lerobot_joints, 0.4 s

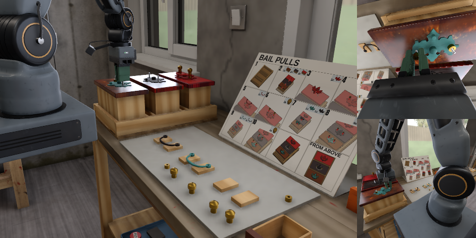R joints -24 16 127 0 37 29, 379 145 181, 0 0 -100, 9 100 0, 13. Torso joints 581. Base. Camera -81 -795 376, 56 76 -32, 80 -60 0
{"j1.pos": -24.3, "j2.pos": 15.8, "j3.pos": 127.3, "j4.pos": 0.1, "j5.pos": 37.1, "j6.pos": 29.1, "grip.pos": 14, "t1.pos": 581.0, "forward.pos": 0.0, "left.pos": 0.0, "turn_left.pos": 0.0}

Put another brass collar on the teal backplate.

{"j1.pos": -24.4, "j2.pos": 17.2, "j3.pos": 127.5, "j4.pos": 0.1, "j5.pos": 35.5, "j6.pos": 29.2, "grip.pos": 0, "t1.pos": 581.0, "forward.pos": 0.0, "left.pos": 0.0, "turn_left.pos": 0.0}
